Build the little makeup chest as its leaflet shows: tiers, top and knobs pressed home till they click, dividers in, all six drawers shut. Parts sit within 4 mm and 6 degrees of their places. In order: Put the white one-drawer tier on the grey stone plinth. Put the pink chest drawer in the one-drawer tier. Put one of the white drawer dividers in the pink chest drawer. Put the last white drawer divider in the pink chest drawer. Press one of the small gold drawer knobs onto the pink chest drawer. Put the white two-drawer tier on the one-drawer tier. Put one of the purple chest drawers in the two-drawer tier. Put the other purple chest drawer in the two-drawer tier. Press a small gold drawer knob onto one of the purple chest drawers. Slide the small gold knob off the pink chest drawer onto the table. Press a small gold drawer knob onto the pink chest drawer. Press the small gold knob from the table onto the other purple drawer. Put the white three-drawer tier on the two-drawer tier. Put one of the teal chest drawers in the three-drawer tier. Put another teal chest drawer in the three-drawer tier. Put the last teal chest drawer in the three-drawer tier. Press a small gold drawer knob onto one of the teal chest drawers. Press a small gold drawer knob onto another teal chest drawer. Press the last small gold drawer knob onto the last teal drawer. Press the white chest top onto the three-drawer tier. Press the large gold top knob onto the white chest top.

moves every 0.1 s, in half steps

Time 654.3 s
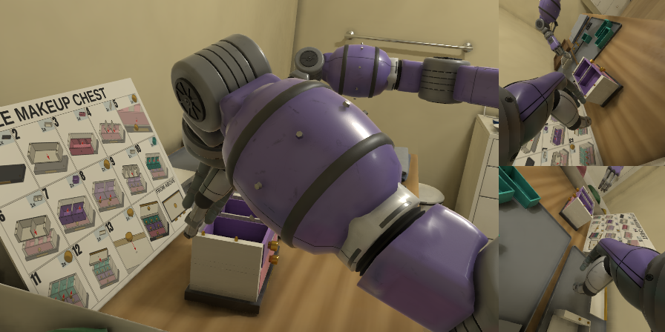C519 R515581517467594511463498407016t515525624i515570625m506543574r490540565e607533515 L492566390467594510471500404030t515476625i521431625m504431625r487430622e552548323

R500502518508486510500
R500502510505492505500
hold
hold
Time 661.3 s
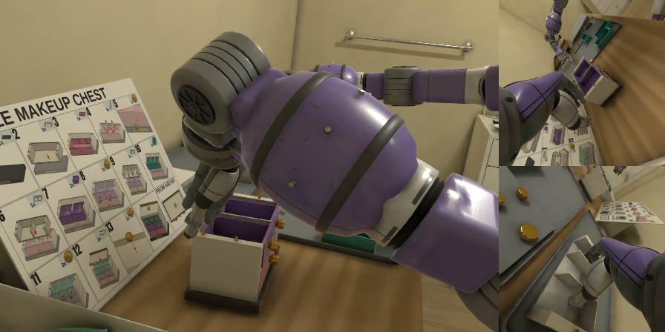C519 R508600557461591512470500405078t515500624i521593625m504593625r488594621e598543549 L492566390467594510471500404030t515476625i521431625m504431625r487430622e560545337

hold
hold
R498498500t500506500i500494500m500495500r500495500
R499498498
Rt500506500i500495500m500495500r500495500
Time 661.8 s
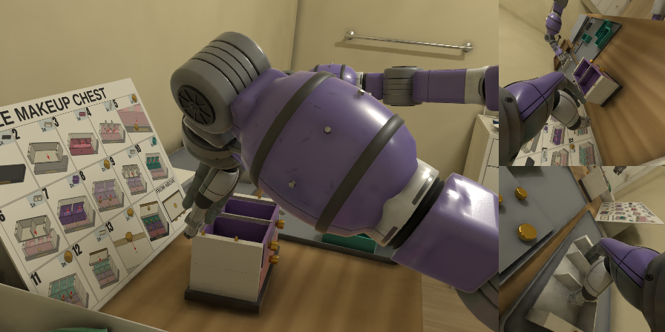C519 R508599556461591512470500405068t515505624i521588625m504589625r488590621e597542549 L492566390467594510471500404030t515476625i521431625m504431625r487430622e560545337

Rt500506500i500495500m500495500r500495500
Rt500505500i500495500m500495500r500495500
Rt500505500i500495500m500495500r500495500
Rt500505500i500495500m500495500r500495500
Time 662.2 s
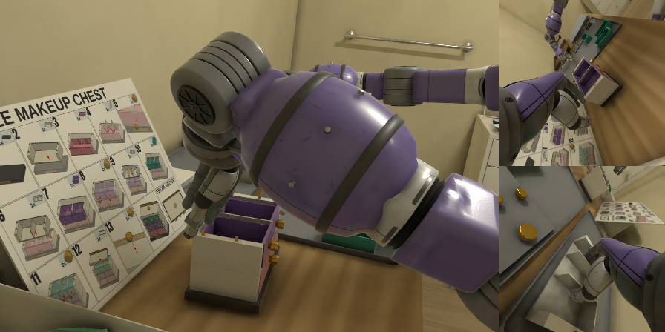C519 R508599557461591513470500405056t515511624i521582625m504583625r488584621e598542549 L492566390467594510471500404030t515476625i521431625m504431625r487430622e560545337

Rt500504500i500495500m500495500r500495500
Rt500499500i500495500m500495500r500495500
Rt500501500i500499500m501500500r499494500
Rt501514499i500494500m500498500r499496500
Rt502529495i500488498m500495499r500498500
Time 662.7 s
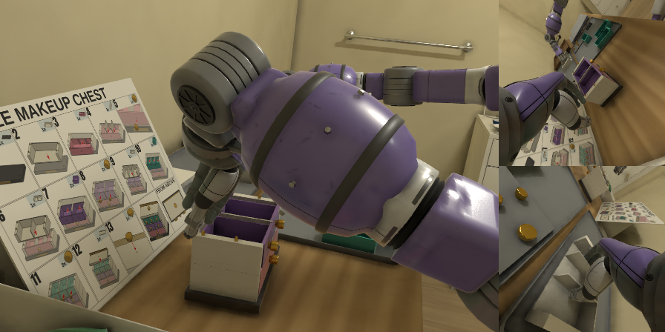C519 R508599557461591513470500405052t515512624i521579626m504580625r487579622e598542549 L492566390467594510471500404030t515476625i521431625m504431625r487430622e560545337

Rt503537491i499482497m500491498r501496499
Rm500491498
Rt502535491i499479496m500488497
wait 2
R498498500i500479496
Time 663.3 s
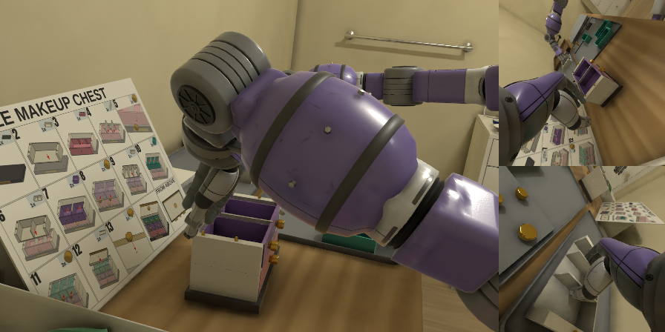C519 R508599557461591513470500405050t516514624i520579625m504579625r488579621e598542549 L492566390467594510471500404030t515476625i521431625m504431625r487430622e560545337

R498494501
R500490500
R500486498
R500478498
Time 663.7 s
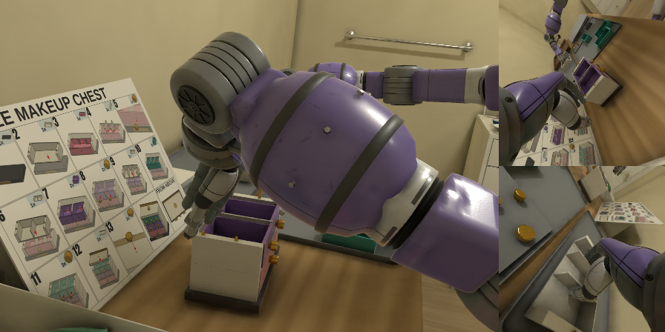C519 R508598556461591513470500405050t516514624i521579625m504579625r488579621e598542550 L492566390467594510471500404030t515476625i521431625m504431625r487430622e560545337

R501472496
R503464495t500535491e508478510
R504460493
R503460495
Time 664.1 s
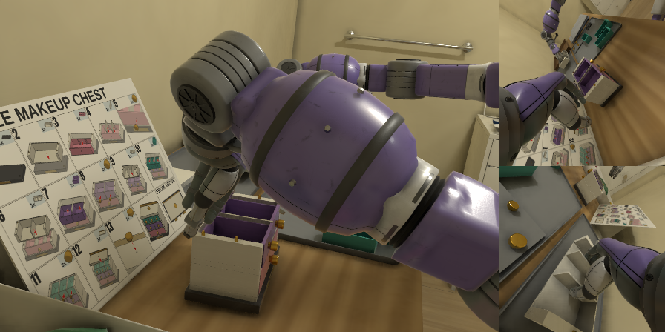C519 R508591555461591513470500405050t516514624i521579625m504579625r488579621e600538551 L492566390467594510471500404030t515476625i521431625m504431625r487430622e560544337

R503464495
R502468499
R502478499
R500490498
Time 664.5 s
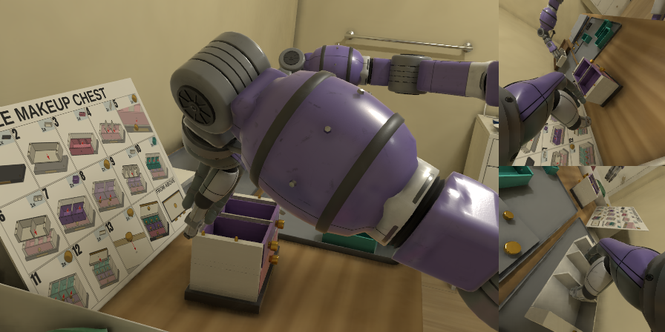C519 R509585555461591513470500405050t516514624i521579625m504579625r488579621e601535553 L492566390467594510471500404030t515476625i521431625m504431625r487430622e560544337

hold
hold
R500498500
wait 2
R502492482
